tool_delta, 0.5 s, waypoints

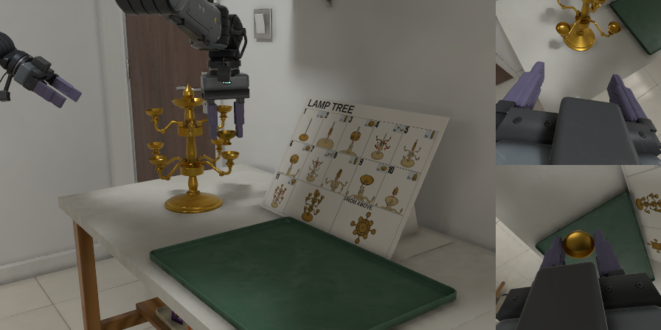R -51 227 1183, 0 100 0, 98 0 22, 44. L -454 174 1404, 81 59 -6, -7 0 -100, 94. Base. Camera 450, -1 25 97, 100 2 0

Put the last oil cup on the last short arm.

R585463445500500500490 B500500500
